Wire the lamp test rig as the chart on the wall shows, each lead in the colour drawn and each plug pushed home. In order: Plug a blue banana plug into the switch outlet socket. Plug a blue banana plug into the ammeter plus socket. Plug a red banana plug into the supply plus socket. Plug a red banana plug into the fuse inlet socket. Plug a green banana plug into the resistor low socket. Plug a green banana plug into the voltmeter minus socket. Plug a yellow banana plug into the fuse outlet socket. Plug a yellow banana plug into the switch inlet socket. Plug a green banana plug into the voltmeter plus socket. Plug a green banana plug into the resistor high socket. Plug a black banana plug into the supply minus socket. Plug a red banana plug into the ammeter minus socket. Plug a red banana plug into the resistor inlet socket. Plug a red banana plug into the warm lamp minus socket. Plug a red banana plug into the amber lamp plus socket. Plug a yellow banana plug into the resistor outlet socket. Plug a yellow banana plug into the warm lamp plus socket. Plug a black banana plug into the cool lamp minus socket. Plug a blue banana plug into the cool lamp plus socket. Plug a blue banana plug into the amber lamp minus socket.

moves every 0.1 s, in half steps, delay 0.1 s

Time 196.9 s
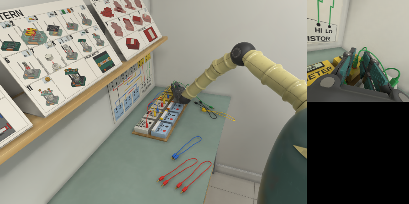C530 R528680618480513597598500520022e603586510

R514460442486500497508e533426486
R513438452476502497500e542408479
R509426467469502493514e539402470
R504426477467500493500
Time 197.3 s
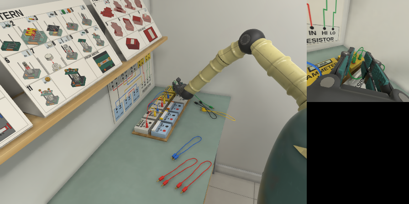C530 R531668606481529594598500520036e612565505

R501438486471500493500
R497458494477500494500
R496476498486500497500
R498490500492500499500
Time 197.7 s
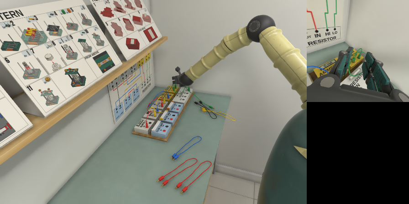C530 R531658604482544588598500520036e614553499

hold
hold
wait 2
R502500500e507504505
R508504501500502498500e511506509
